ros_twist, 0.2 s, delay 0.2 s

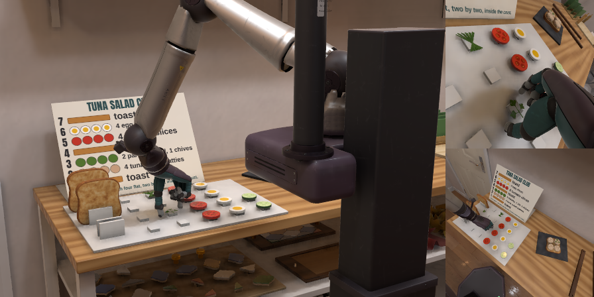R 460 213 27, 0 0 -100, 45 -90 0, 38, tips 15 10 124, 15 83 126, 6 43 74, -10 40 66, -21 40 60. Base. Camera -831 708 529, 87 -44 -24, -45 -89 -1

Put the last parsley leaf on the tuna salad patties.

twist: {linear: {x: -0.002, y: -0.001, z: 0.001}, angular: {x: 0.00, y: 0.00, z: 0.00}}
gripper: {position: 0.021}
thumb: {thumb_x: 0.000, thumb_y: 0.059, thumb_z: 0.000}
index: {index_x: 0.000, index_y: -0.056, index_z: 0.000}
middle: {middle_x: 0.000, middle_y: 0.000, middle_z: 0.000}
ring: {ring_x: 0.000, ring_y: 0.000, ring_z: 0.000}
little: {little_x: 0.000, little_y: 0.000, little_z: 0.000}
cmd_vel: {linear: {x: 0.000, y: 0.000}, angular: {z: 0.00}}
